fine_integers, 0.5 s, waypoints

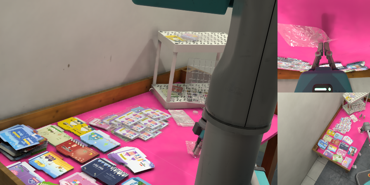R 820 -29 437, -4 23 -97, -99 -14 1, 2. Camera -354 284 1154, 92 -6 -39, -3 -99 10
82019,-2928,43689,-22473,19617,2709,152

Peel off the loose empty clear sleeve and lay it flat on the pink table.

82025,-2930,43066,-22476,19620,2707,43
